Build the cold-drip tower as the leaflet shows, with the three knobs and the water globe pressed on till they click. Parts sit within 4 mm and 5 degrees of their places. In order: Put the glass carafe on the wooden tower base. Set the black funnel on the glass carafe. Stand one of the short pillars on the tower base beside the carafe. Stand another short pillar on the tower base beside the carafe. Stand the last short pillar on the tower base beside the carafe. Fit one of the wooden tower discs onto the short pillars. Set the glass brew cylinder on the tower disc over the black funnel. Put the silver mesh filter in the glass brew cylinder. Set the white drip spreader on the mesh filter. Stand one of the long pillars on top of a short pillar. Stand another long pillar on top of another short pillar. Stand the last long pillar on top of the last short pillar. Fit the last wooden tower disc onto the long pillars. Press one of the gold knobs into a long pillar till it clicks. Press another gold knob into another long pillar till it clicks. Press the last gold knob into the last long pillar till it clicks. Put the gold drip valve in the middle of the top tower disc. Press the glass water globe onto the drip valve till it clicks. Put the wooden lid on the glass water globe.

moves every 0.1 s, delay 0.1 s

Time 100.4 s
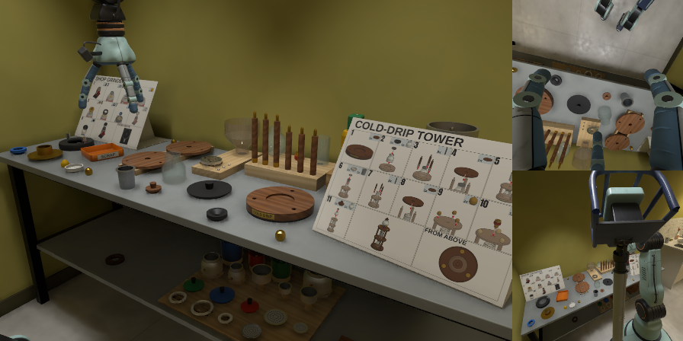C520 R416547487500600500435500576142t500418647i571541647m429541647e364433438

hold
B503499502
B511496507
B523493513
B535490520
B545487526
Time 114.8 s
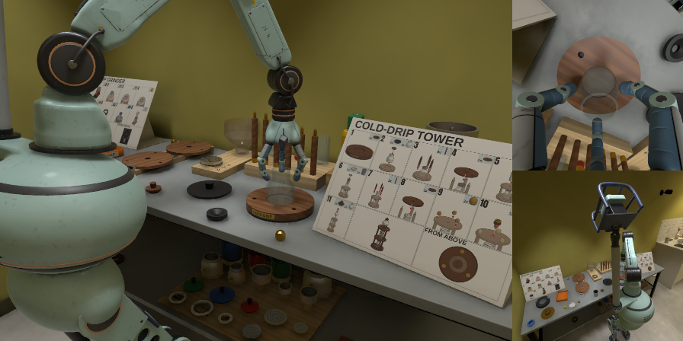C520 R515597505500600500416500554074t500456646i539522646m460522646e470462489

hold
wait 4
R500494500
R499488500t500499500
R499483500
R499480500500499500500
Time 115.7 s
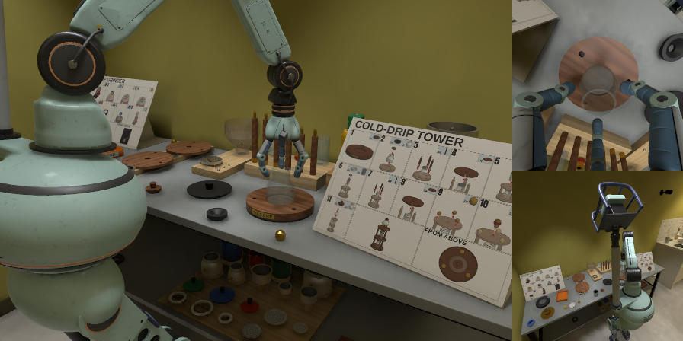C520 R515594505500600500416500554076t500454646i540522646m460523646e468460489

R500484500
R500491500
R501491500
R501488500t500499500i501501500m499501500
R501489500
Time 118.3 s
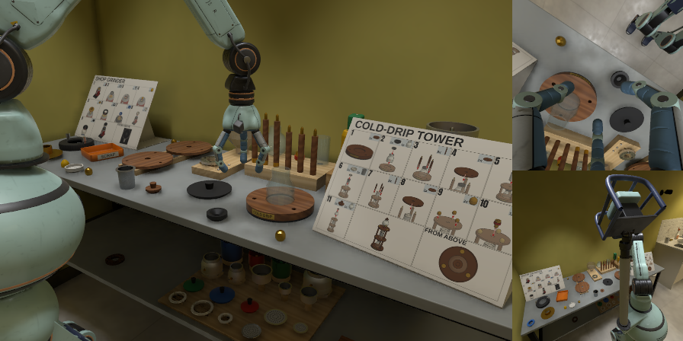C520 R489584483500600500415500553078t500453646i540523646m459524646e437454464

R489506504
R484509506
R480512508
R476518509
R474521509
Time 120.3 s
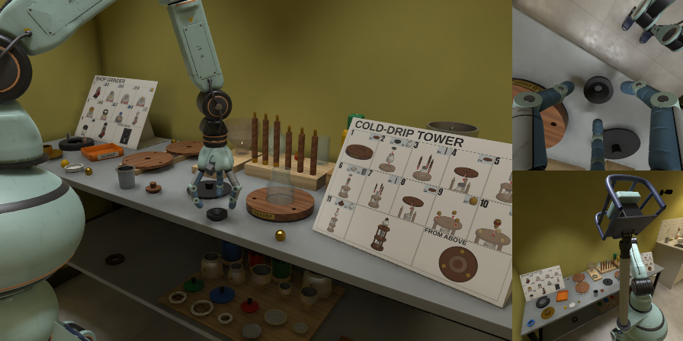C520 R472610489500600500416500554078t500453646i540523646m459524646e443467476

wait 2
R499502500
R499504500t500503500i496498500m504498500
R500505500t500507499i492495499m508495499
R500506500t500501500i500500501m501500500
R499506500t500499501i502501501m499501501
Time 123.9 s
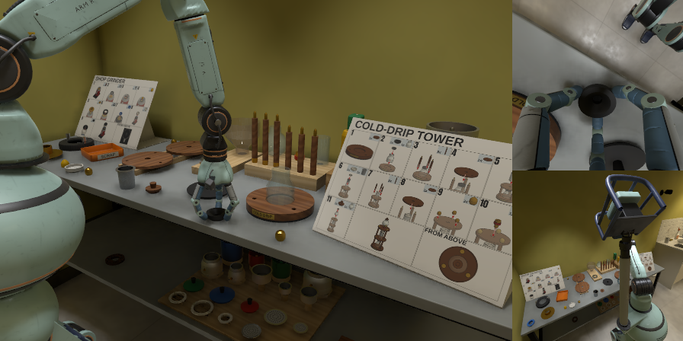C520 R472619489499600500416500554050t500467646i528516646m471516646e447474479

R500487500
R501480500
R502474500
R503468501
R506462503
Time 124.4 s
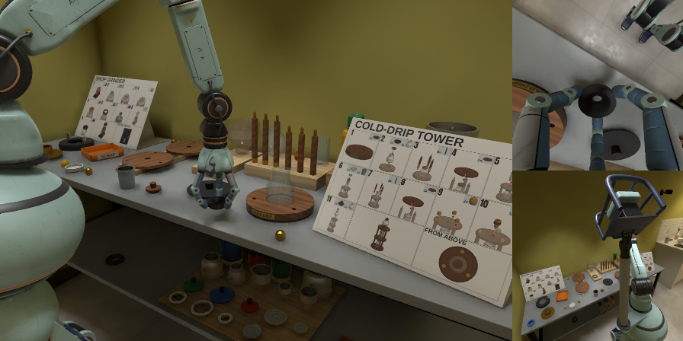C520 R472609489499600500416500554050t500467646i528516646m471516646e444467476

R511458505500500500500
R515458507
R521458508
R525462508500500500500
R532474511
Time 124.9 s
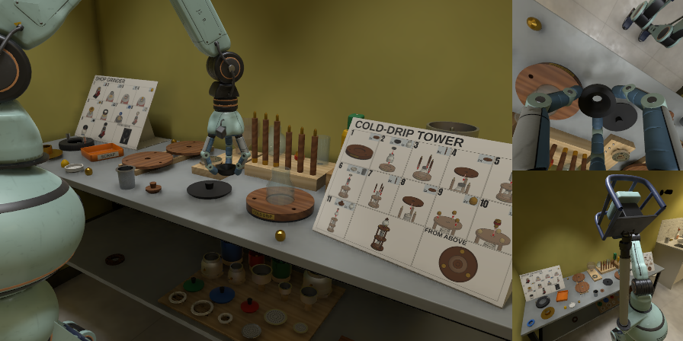C520 R480587492500600500416500554050t500467646i528516646m471516646e435455470

R539485514
R540494514
R537499513
R532502512t500511497i487494496
R530502511
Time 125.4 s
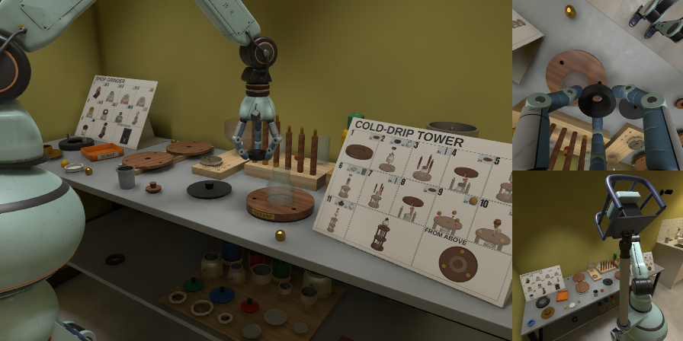C520 R500581499499600500416500554050t500467646i528516646m471516646e440460471

R526502509
R522503508
R518505507
R515507505
R511508503
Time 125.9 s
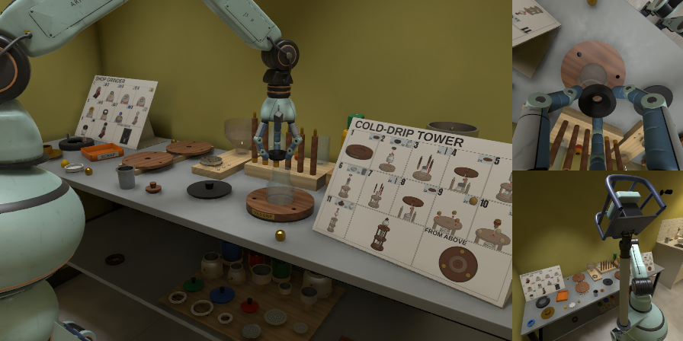C520 R512583504499600500416500554050t500467646i528516646m471516646e448470473

R507509502
R503508502
R501506501
R501505501500500499500
R500505501
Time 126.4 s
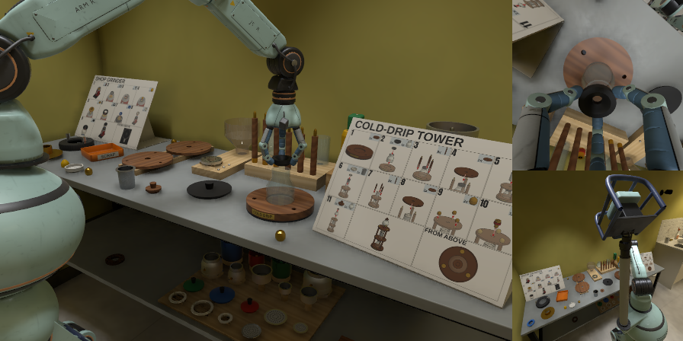C520 R515587505500600500416500554050t500467646i528516646m471516646e451475474

R500504500
hold
R500500500
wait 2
R499501500
R498502499
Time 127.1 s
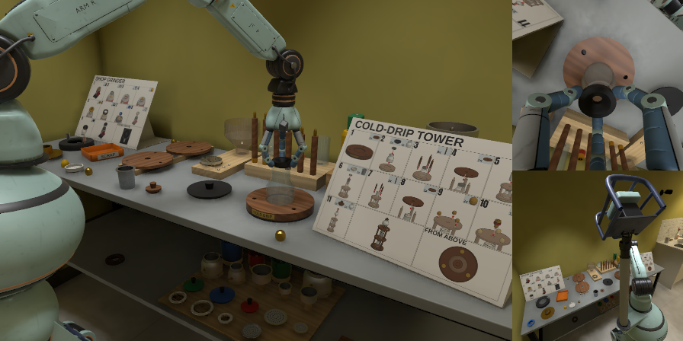C520 R515588505500600500416500554050t500467646i528516646m471516646e451475474

R497502499
R498502499
R499503500
R500503500
R500503500m513493495
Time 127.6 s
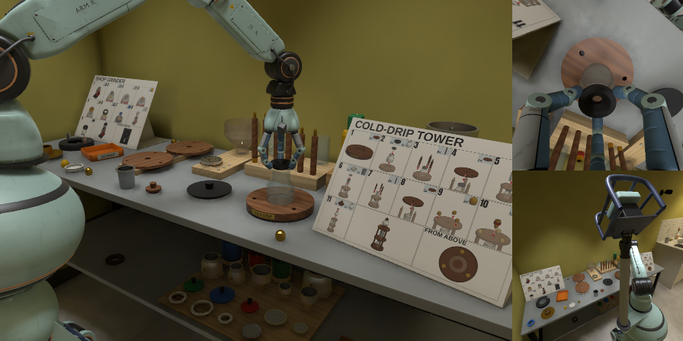C520 R514590505500600500416500554050t500467646i528516646m471516646e451475474

R500503500
R500504501
R500503501
R500503500
R500503500
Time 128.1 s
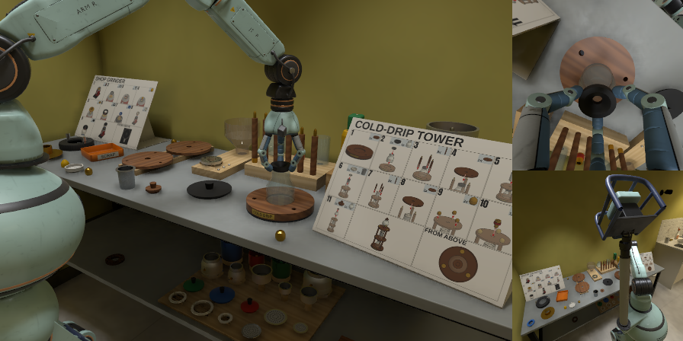C520 R514591505500600500416500554050t500467646i528516646m471517646e451476475

R500503500
R500503500
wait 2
Rt500508498i490495497m510494497
Rt500503499i497498499m503498499
Rt500499500i501501500m499501500
Rt500497500i503502500m497501500
Rt500495500i504502500m496502500
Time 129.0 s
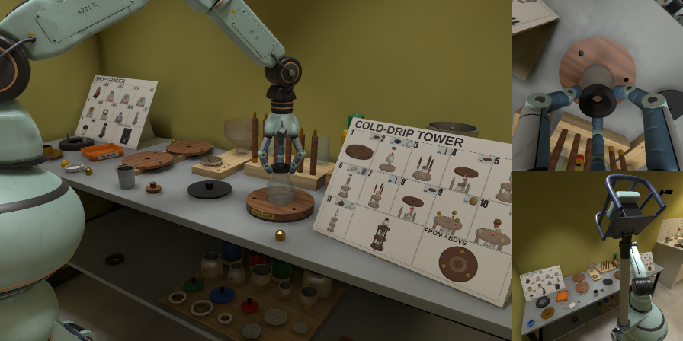C520 R514593505500600500416500554052t500466646i529517646m470517646e452477475

Rt500489500i509505500m491505500
Rt500492500i507504500m493504500
hold
Rm499501500
hold
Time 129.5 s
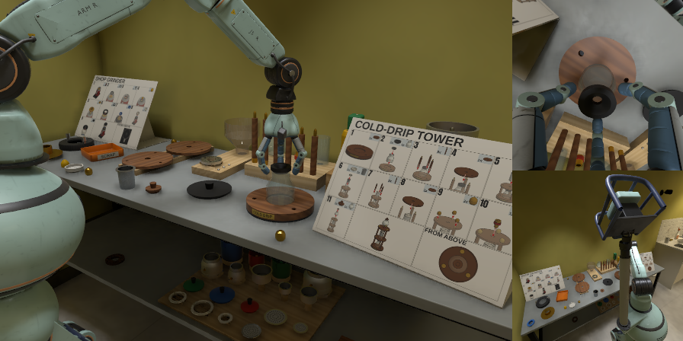C520 R514593505500600500416500554072t500456647i537522646m462522646e452477475

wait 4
R500494500
R500488500
R500481501
R500475501
R500470501t500504500i495497500m505497500
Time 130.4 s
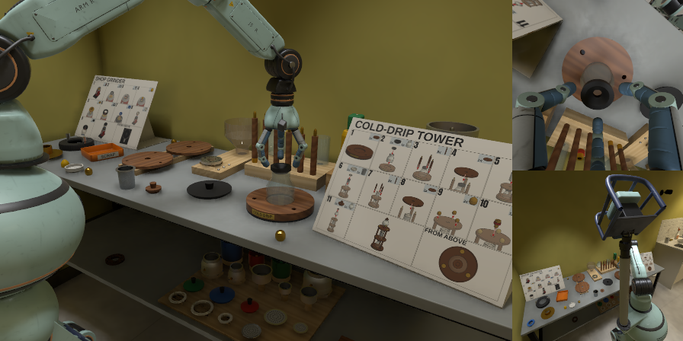C520 R514586505500600500416500554072t500456647i537522646m462522646e450474474

R500468500t500505500i496498500m504498500
R500472499500500501500t500505500i496497500m504498500
R501477499t500505500i496497500m504498500
R501481499t500505500m504498500
R500482499t500505500i496498500m504498500
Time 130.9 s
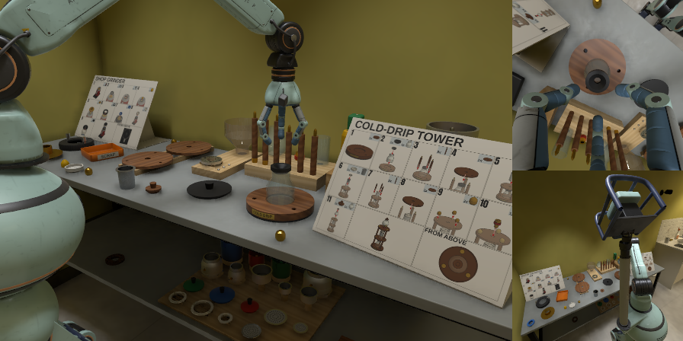C520 R514571505500600500416500554058t500463647i532518646m468519646e446466472

R500485500t500505500i496498500m504498500
R501489500t500504500i496498500m503498500
R501491500t500503500m503498500
R500492500t500503499i496498499m504497499
R499492500t500501500i498499500m502498500
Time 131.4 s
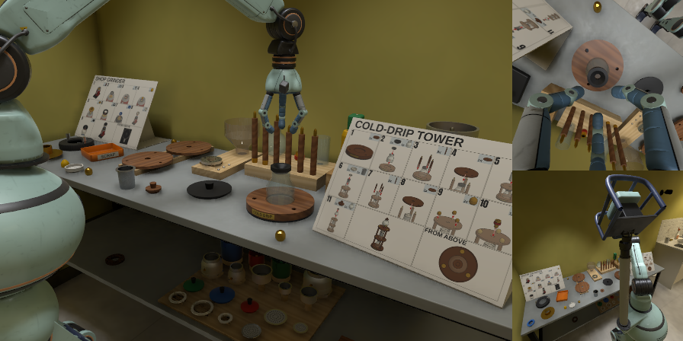C520 R515565505500600500416500554047t500469647i527516646m472516646e444464471

R499494500t500503499i496498499m503498499
Rt500499501i501500501m499501501
R500500500t500504499i496497499m504498499
Rt500499501i501501501m499500501
hold
B501500500
Rt500499500 B508499500
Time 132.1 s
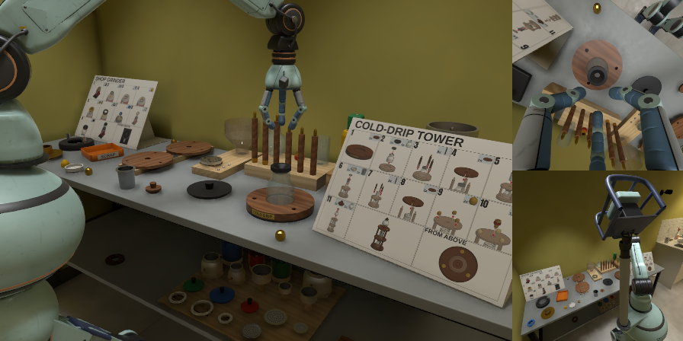C520 R514563505500600500416500554042t500471647i525514646m475514646e444463470

Ri501500500 B520497500
B535495500
B547493500
B555492500
B559491500
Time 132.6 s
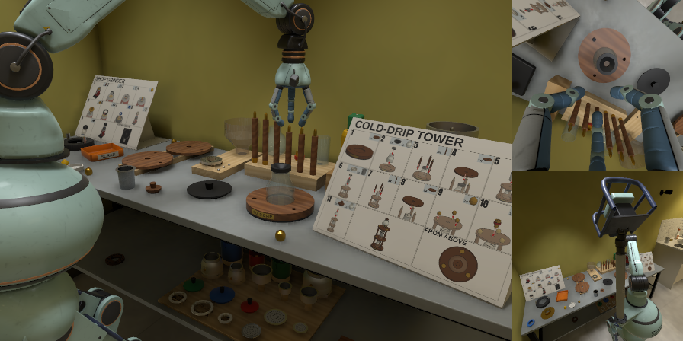C520 R525562517500600500416500554044t500470647i526515647m474515647e457463486

B558491500
B555492500
B548493499
B538494499
B525496500
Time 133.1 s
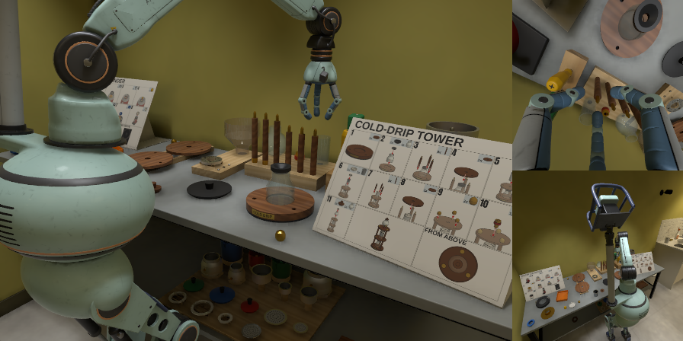C520 R544563539499600500416500554044t500470647i526515647m474515647e473463504

B510498501
hold
hold
hold
hold
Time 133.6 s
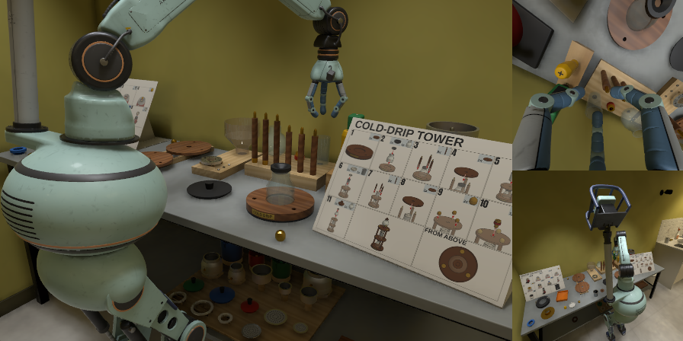C520 R548562543500600500416500554044t500470647i526515647m474515647e477463509

hold
hold
hold
R497504503
R494509505
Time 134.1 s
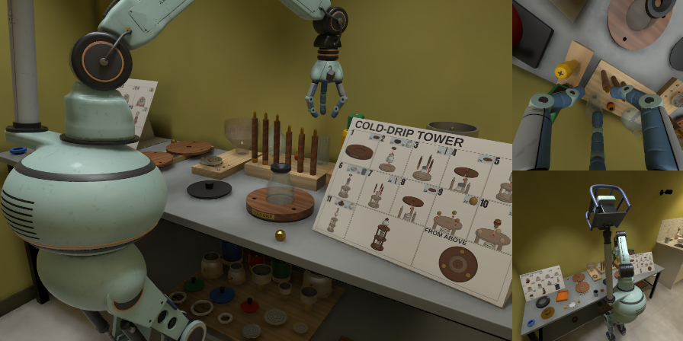C520 R548563543500600500416500554044t500470647i526515647m474515647e477463509

R492512506
R492512506
R493510504
R496507503
R496506503
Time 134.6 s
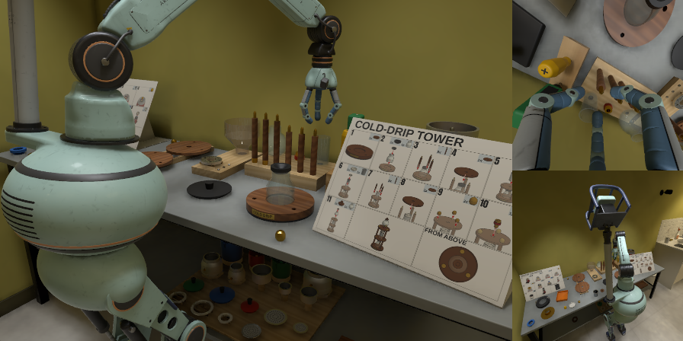C520 R544568546500600500416500554044t500470647i526515647m474515647e476464511

R496506503
R497504502
hold
hold
hold
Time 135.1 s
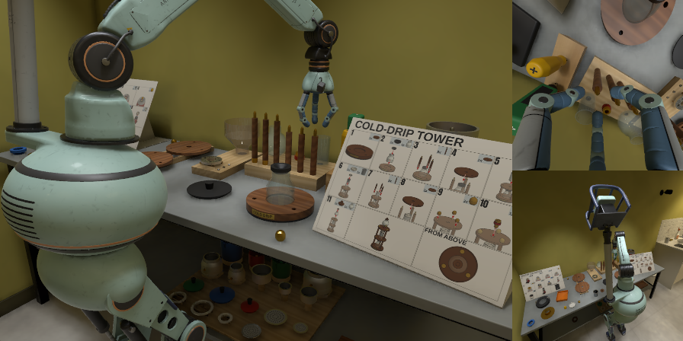C520 R542571547500600500416500554044t500470647i526515647m474515647e476464512

R500502500
R500505500t500501500i499499500m502500500
R500509500t500505498i494497498m506497498
R501512500t500501500i499500500m501500500
R501514500t500504499i496498499m504498499
R500515499t500501501i500500501m500500501
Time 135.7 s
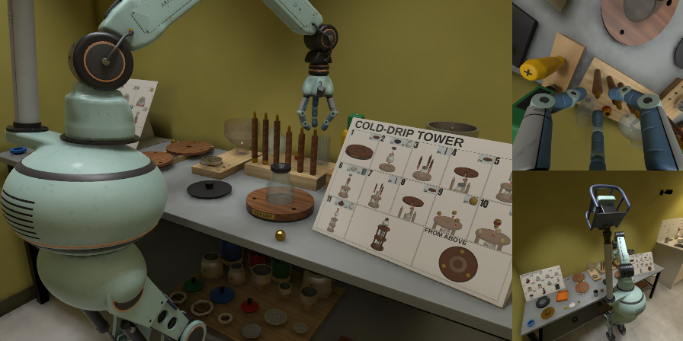C520 R543575547500600500416500554038t500472646i523514646m477513646e478467512

R500514500t500502499i497498499m503498499
R500512500t500499501i501500501m499500501
R500510500t500503499i496497499m504498499
R500509500t500499501i501500501m499501501
R500507500t500500501
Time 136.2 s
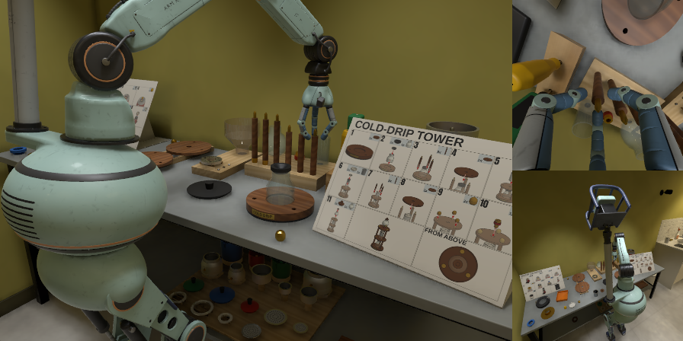C520 R543581547499600500416500554034t500474646i522512646m479512646e480469513

R500506500t500499500i500501500m499500500
R499506500t500501500i500501500
R499505500
R500503500
hold
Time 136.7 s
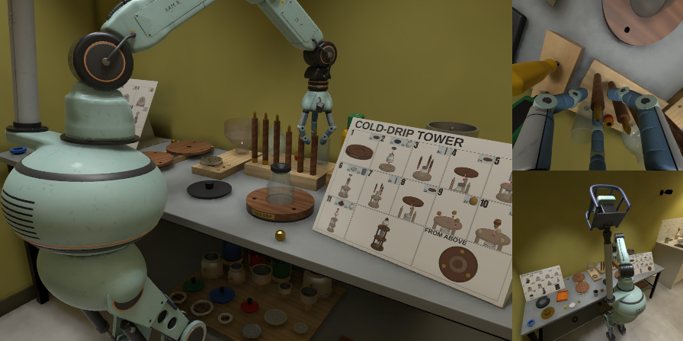C520 R542585547500600500416500554034t500475646i521513646m479512646e480471514

hold
hold
Rt500512500i490494500m509495500
hold
Rt500508500i491494500m509495500
Rt500504500m501499500
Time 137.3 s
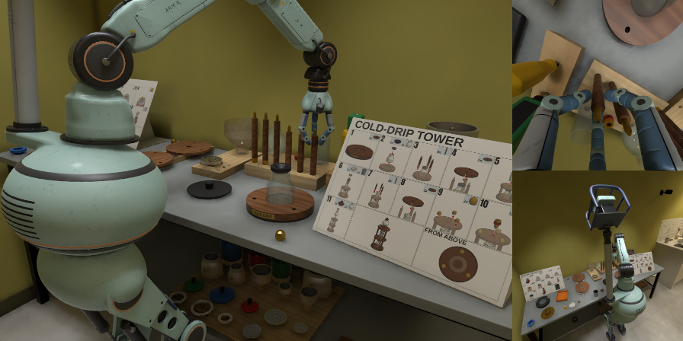C520 R543585547500600500416500554019t500484647i515509647m484509646e481471514

Rt500505497i494496496m505497497
Rt500510494i488493492m511494493
Rt500514492i483490489m517491490
Ri484491490m516491491
Rt500513494
hold
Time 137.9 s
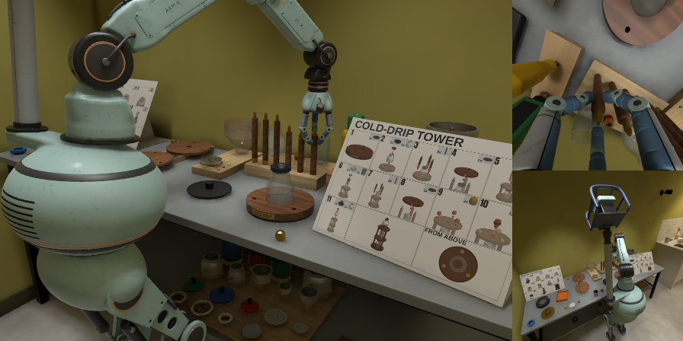C520 R543585547500600500416500554015t500486646i513508646m486508646e481471514

hold
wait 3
R499497500
R499494500
R500491500
R501488500
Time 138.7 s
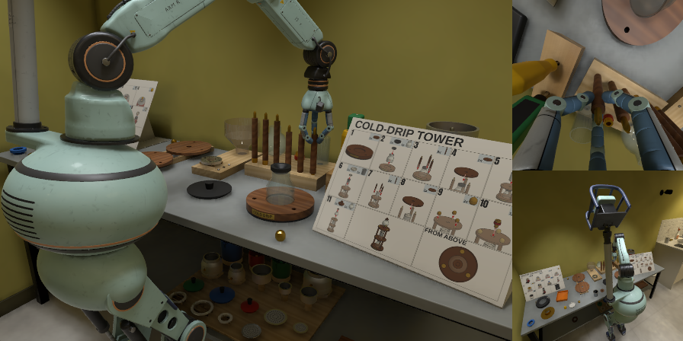C520 R542583547500600500416500554014t500486646i513508646m486508646e480470514

R501484500
R500480499
R498478497
R496478495
R491482488
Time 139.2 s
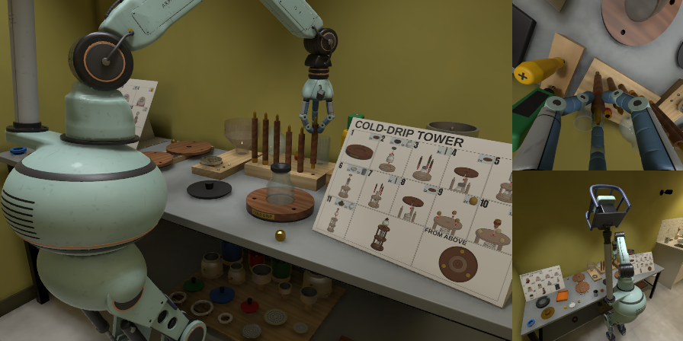C520 R542575546500600500416500554014t500486646i513508646m486508646e477465512

R486488480
R483495475
R482499476
R482500477
R484500478
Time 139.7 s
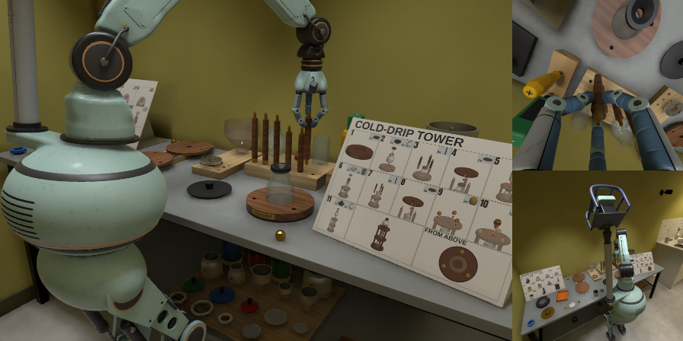C520 R535569536500600500416500554014t500486646i513508646m486508646e471456506

R486501480
R487501481
R488502482
R489504485
R491508488
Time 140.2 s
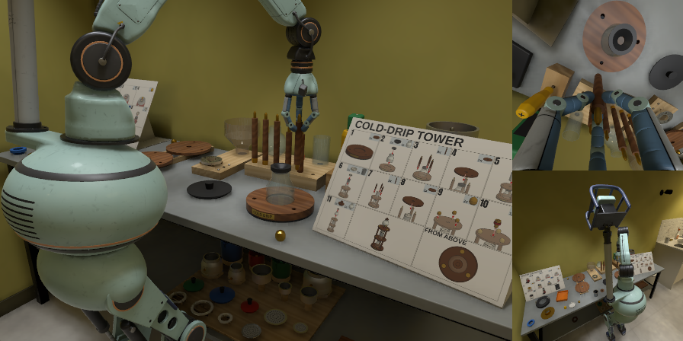C520 R527570525500600500416500554014t500486646i513508646m486508646e466450501

R494510490
R496512494
R498512498
R499511500
R500509500
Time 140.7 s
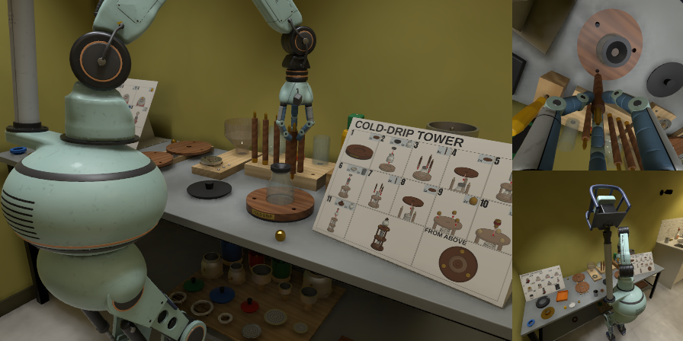C520 R524575521500600500416500554014t500486646i513508646m486508646e467450501

R500508500
R500507500t500512494i486490491
R500506500
R500505500
hold
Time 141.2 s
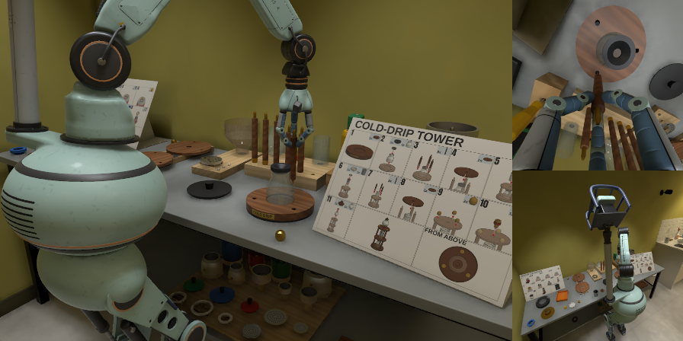C520 R524580521500600500416500554014t500486646i513508646m486508646e469452502

hold
hold
R501501499
R502502499
R501503499
R501503500
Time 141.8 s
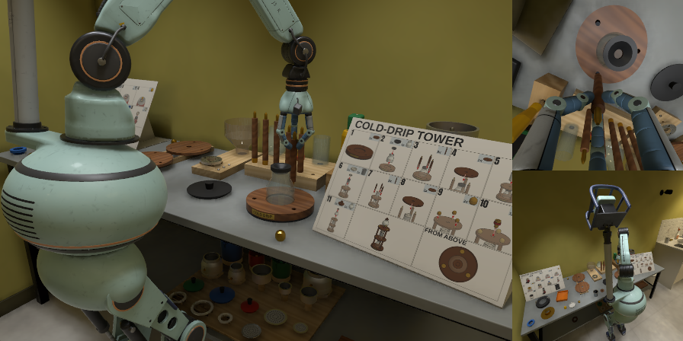C520 R525581520500600500416500554014t500486646i513508646m486508646e470453502

R500504500i485491491m515490491
R500504500
R500505500
R500505500
R500505500
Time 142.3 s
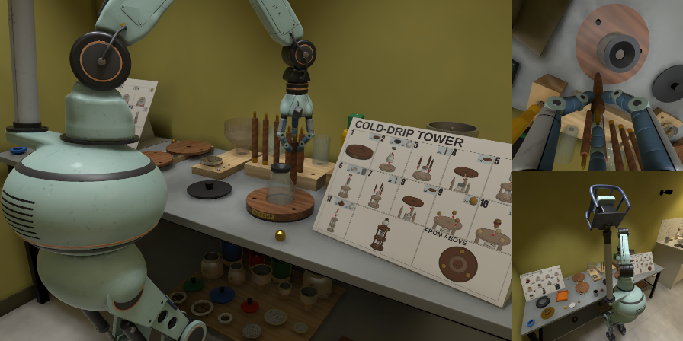C520 R525584520500600500416500554014t500486646i513508646m486508646e472455502

R500505500
R500505500
R499505501
R499505500
R500505500
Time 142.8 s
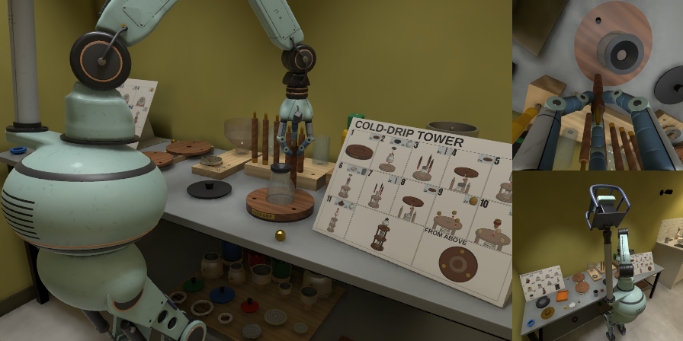C520 R525586521500600500416500554014t500486646i513508646m486508646e473456503

R500505499
R500506499
R500506499
R501505500
R500500500
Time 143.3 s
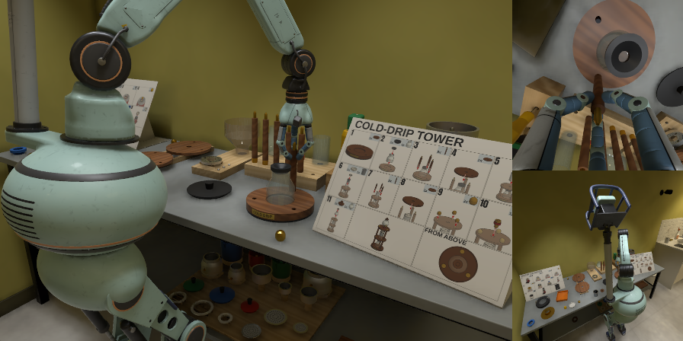C520 R525589520500600500416500554014t500486646i513508646m486508646e474457503

hold
R500500500
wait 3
Rt500506497i493495496m508495496
Rt500501500i499500500m501500500
Rt500498500i502501500m498501500
Rt500496500i503502500m496502500
Rt500489500i508505500m491505500
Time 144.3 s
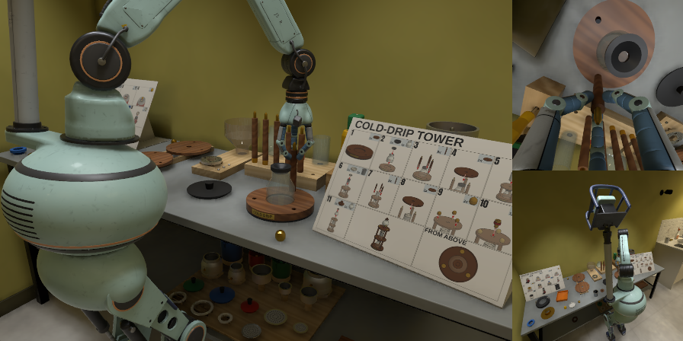C520 R525588520500600500416500554018t500484647i514509647m485508646e474457503

Rt500490500i508504500m491505500
Rm495503500
Rt500498500
hold
hold
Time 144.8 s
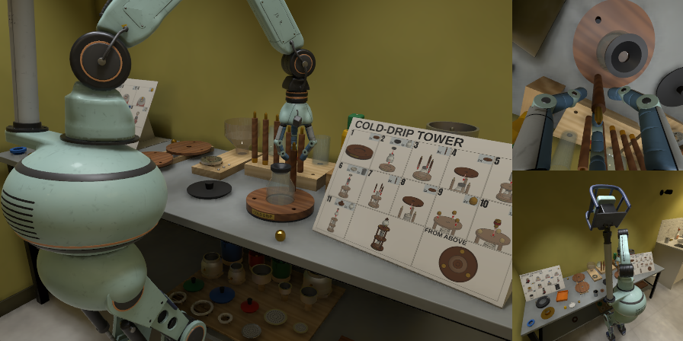C520 R525589520500600500416500554038t500473647i523513646m476513646e474457503

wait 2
R500497500
R500493500
R499488500
R499485500
R500481500
R501478500
